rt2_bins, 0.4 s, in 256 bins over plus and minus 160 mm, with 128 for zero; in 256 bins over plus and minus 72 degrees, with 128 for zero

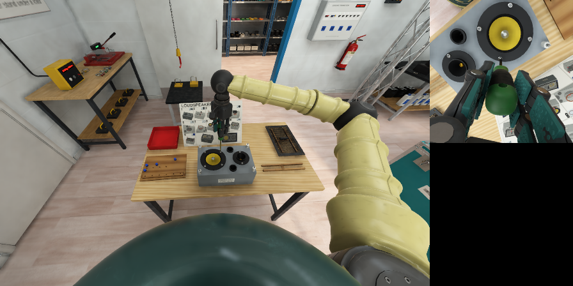R 640 -81 315, 0 0 -100, 80 60 -1, 31. Base. Head -5 48. Camera 129 -8 788, 67 -6 -74, -9 -100 0

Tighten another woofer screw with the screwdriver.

0 127 128 128 128 128 208 255 128 128 128 128 128
